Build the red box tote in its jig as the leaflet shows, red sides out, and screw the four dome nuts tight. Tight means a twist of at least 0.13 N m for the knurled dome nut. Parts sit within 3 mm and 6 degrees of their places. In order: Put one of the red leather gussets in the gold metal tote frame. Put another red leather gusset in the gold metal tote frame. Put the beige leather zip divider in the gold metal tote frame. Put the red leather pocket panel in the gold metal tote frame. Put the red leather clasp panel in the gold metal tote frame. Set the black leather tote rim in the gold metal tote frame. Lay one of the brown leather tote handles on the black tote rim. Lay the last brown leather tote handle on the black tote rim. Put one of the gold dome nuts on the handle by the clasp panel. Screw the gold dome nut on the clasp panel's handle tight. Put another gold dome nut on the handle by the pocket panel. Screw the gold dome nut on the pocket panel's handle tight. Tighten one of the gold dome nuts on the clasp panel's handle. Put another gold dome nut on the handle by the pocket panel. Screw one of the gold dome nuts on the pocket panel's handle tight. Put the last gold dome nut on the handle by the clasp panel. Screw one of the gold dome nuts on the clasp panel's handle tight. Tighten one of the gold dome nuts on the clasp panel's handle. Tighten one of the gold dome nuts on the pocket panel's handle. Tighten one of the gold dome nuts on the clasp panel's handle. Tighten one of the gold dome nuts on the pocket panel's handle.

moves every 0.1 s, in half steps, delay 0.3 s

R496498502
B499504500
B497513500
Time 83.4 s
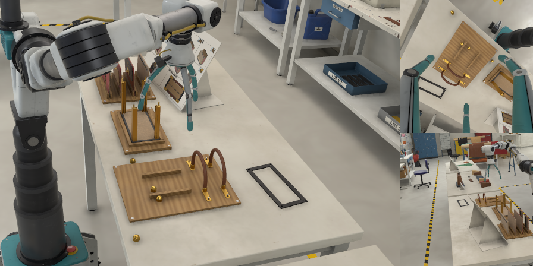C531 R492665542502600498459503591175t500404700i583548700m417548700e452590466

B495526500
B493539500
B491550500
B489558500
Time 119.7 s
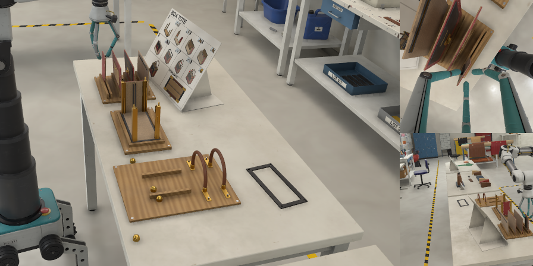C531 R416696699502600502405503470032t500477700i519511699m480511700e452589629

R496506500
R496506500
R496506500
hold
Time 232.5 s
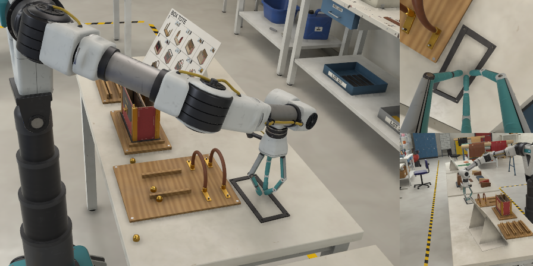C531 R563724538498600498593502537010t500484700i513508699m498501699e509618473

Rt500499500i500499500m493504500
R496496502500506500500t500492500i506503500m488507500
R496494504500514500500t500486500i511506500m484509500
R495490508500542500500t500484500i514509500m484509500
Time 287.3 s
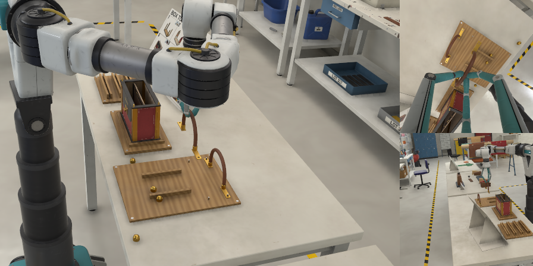C531 R505670550502600502405502470005t500487699i505504697m494504697e507598464

R442468556
R440480560
R440488564
R440492566
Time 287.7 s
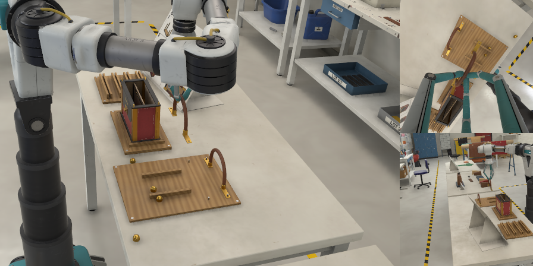C531 R497662557502600502405502470005t500487699i505504697m494504697e510594471

R440494566502498502500
R440496566
R440496566
R440496564
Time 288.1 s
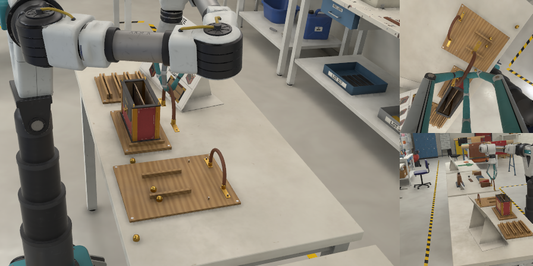C531 R488660567502600501405502470005t500487699i505504697m494504697e514593485

R442496564
R442494564
R442494566
R442496566e494488585
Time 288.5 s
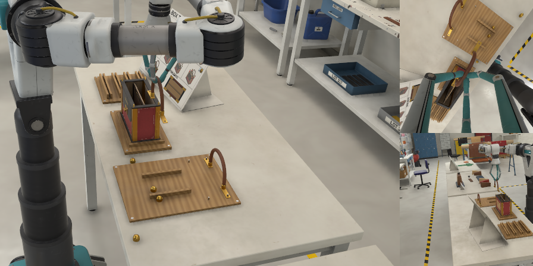C531 R479660578501600502405501469005t500487699i505504697m494504697e516592499

R442496566
R440498566
R440500566
R440500566
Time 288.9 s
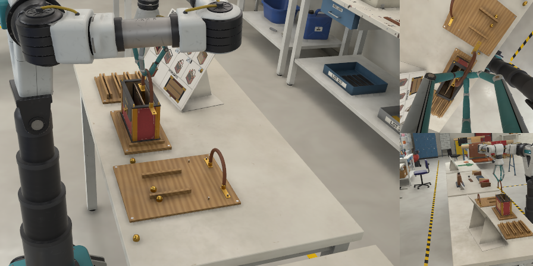C531 R470659588501600502405501469005t500487699i505504697m494504697e516591514

R444502566
R450506562
R456512557
R465516548
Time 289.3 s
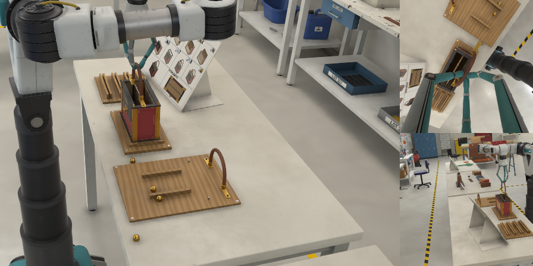C531 R461659599501600502405501469005t500487699i505504697m494504697e513589528

R475518540
R484516529
R489512521
hold
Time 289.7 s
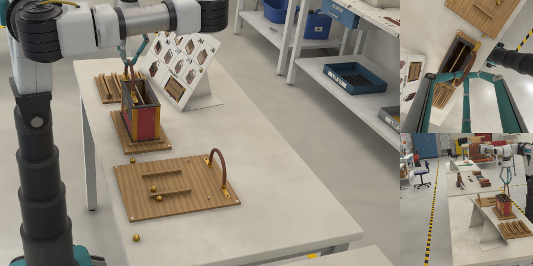C531 R454661608501600502405501469005t500487699i505504697m494504697e509590540

hold
hold
R496498500
hold
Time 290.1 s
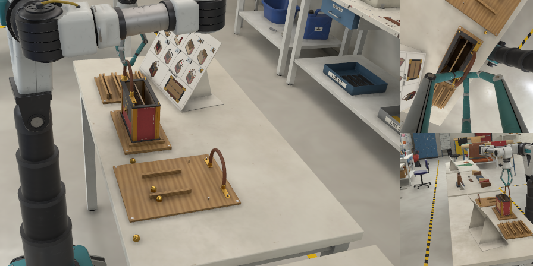C531 R453664611501600502405501469005t500487699i505504697m494504697e508591544

hold
R496502500
R496504500
R498506502500500502500
R498506502
R498508502
R496508500
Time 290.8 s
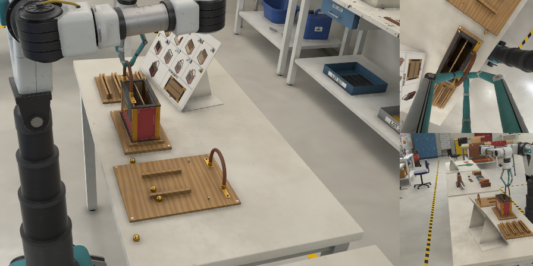C531 R453664611501600502405501469005t500487699i505504697m494504697e508591544

R496508500
R496506502
R496506502
R496506502
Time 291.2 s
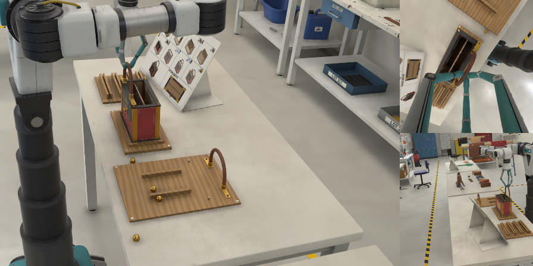C531 R453666611500600502405501469005t500487699i505504697m494504697e508592544

R496506500
R496506500
R498508500
R498508502
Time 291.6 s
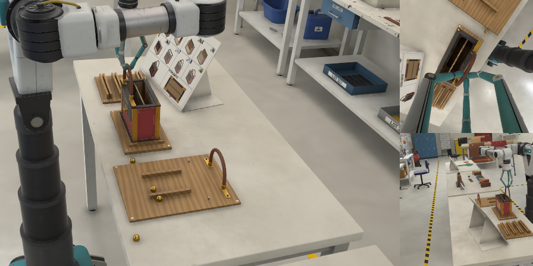C531 R453667611500600502405501469005t500487699i505504697m494504697e508593544

hold
hold
hold
Rt500514495i497493498m503493498
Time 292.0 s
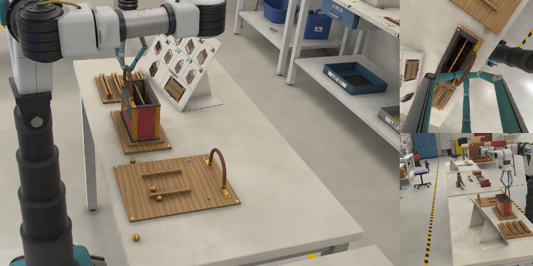C531 R453668611500600503405500469005t500487699i505504697m494504697e508594544

Rt500499500i500500501m500500501
Ri501500500m499500500
Rt500498500i502500500m498500500
Rt500499500i502500500m498500500
R496500500t500498500i503501500m497501500
Rt500491500i511505501m491505501
Rt500487500i517509501m485508501
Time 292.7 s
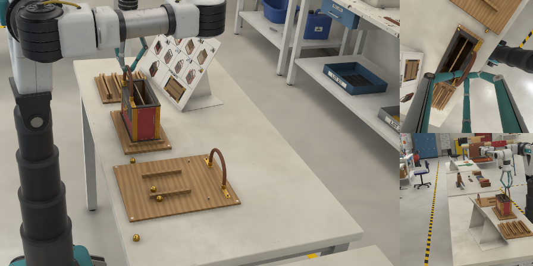C531 R453669611500600503405501469008t500485699i505505697m493505697e508594544

Rt500484500i519510502m482510502
Rt500490500i513507501
Ri507504501m493504501
hold
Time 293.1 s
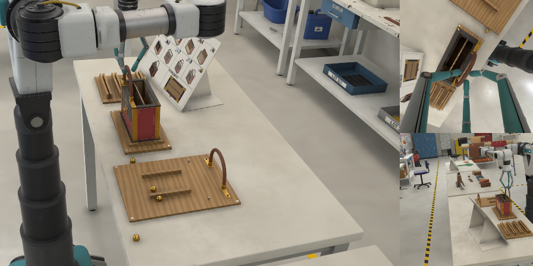C531 R453669611500600503405501469028t500476699i516510698m484509698e508594544

hold
Ri501500500
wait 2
R498490500
R496482500
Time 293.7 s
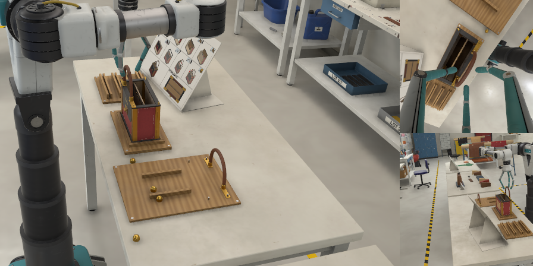C531 R453669611500600503405501469055t500466699i529517700m471516700e508594544

R496470500
R496464500
R500466500
R506474498
R515478491
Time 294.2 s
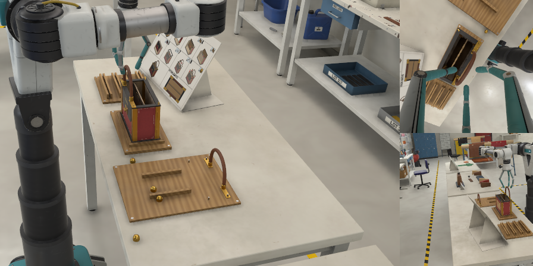C531 R453666611500600503405501469055t500466699i529517700m471516700e508593544

R525478484
R538480473
R550484463498500498500
R563492452
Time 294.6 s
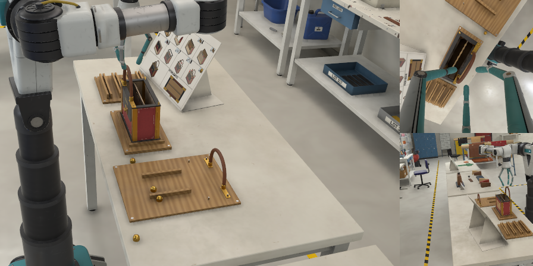C531 R454662610500600503405501469055t500466699i529517700m471516700e508591542

R570498445
R574504441
R574510439
R576512439
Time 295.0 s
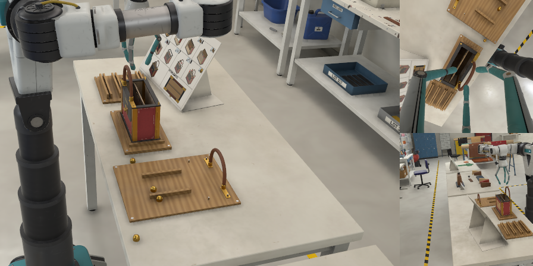C531 R463660604500600502405501469055t500466699i529517700m471516700e511590534

R576516439
R574516439500500498500
R572518437
R572516437500502498500
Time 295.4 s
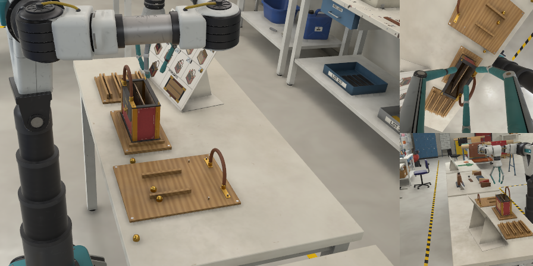C531 R476661594500600502405501469055t500466699i529517700m471516700e515591519

R572516437
R574516439
R574518441e490506416
R574518441498500498500
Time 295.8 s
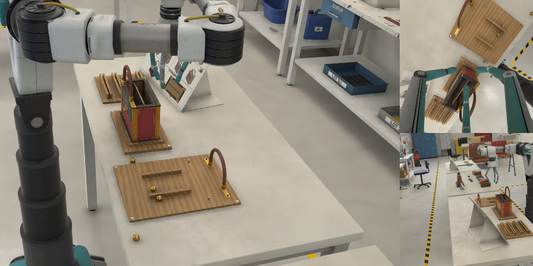C531 R488664584501600502405501470055t500466699i529517700m471516700e516594504

R574516439
R574514439
R574516439500502498500
R574522439
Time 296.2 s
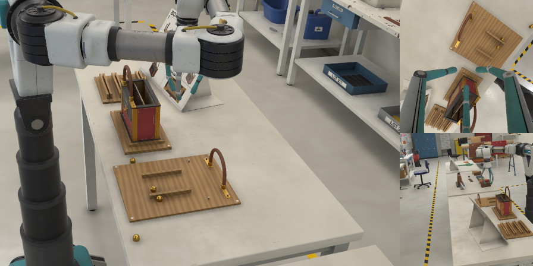C531 R501668574501600502405502470055t500466699i529517700m471516700e515595490

R572526439
R570534441
R564544446e480514447
R559556452
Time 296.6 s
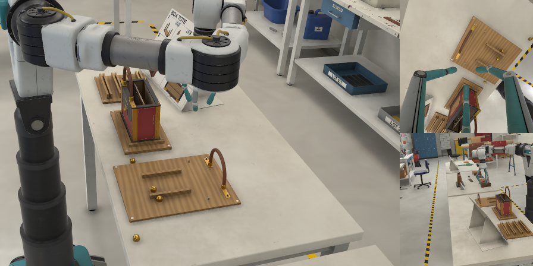C531 R514671564501600502404502470055t500466699i529517700m471516700e513597479

R549568461
R538584469
R527590478
R517588485
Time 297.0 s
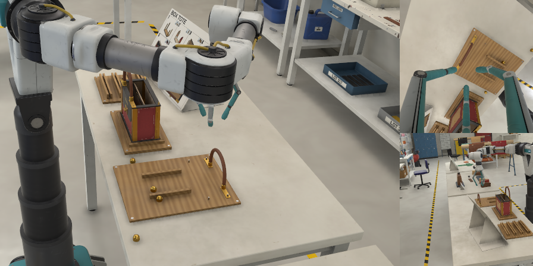C531 R524678555501600502404502471055t500466699i529517700m471516700e510600470

R507580491500500498500
R502568498
R498556500
R498542502
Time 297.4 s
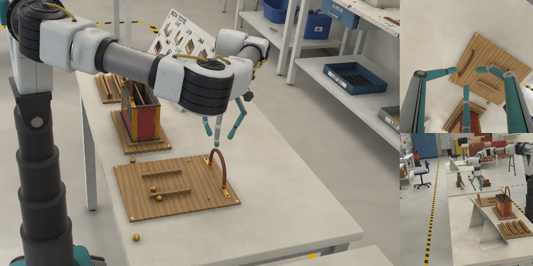C531 R529693551501600502404502471055t500466699i529517700m471516700e509605468

R496530500
R496516500
hold
hold
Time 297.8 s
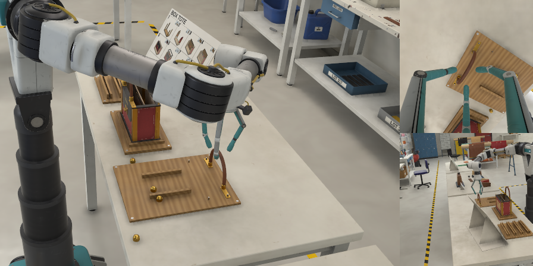C531 R530702551502600502404502471055t500466699i529517700m471516700e509609468

hold
R498498500t500503500i497499500m503499500
R498498498t500505500i496498500m504498500
Ri496497500m504498500
Rt500505500i496497500m504497500
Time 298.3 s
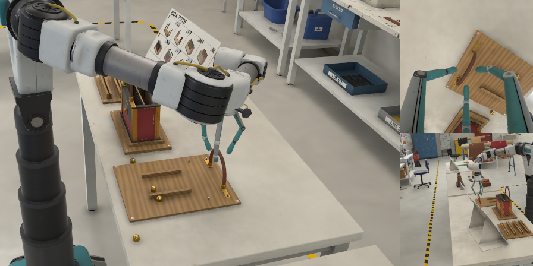C531 R530704551502600502404503471055t500466699i529517700m471516700e508610468

R498498500t500505500i496497500m504497500
Rt500505500i495498500m504497500
Rt500505500i495498500m504498500
Rt500505500i496498500m504498500
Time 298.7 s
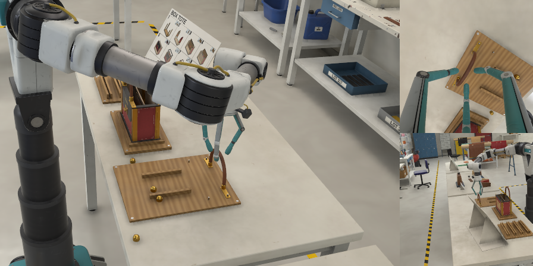C531 R530704550502600502404503471043t500472699i524514700m476514700e508610468

Rt500505500i496497500m504498500
Rt500505500i496497500m504498500
Rt500505500i496497500m504498500
Rt500505500i496498500m504498500
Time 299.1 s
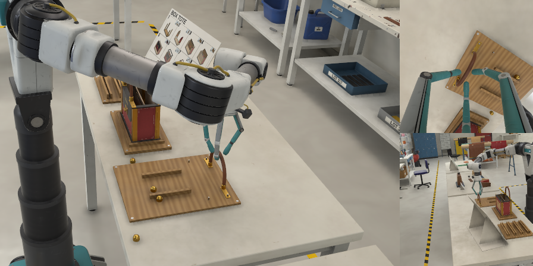C531 R530704550502600502404503471030t500479699i519511699m481511699e508610468

Rt500505500i496498500m504498500
Rt500505500i496498500m504498500
Rt500501500i496497500m504497500
Rt500504498i496497498m504497498
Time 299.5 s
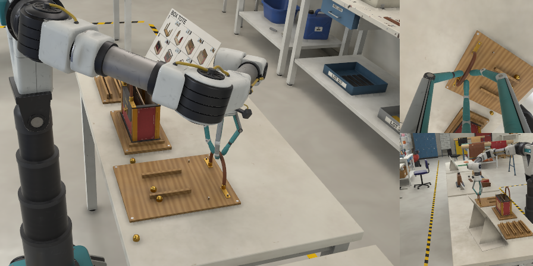C531 R530704550502600502404503471019t500485699i514508700m486508699e508610468

Rt500512495i487491494m513491494
Rt500520492i479487490m520487490
R496496502t500522492i479485490m521485490
R496490500t500522491i485485492m515485492
R496486500i487485492
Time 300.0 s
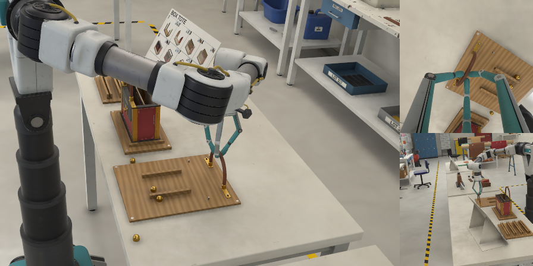C531 R530704550502600502404503471008t500487699i507506698m493506698e508610468

R498482500t500520492i487484492m514485492
R498482500m513484492
R498482502
R498480502t500521492i488483492m512483492
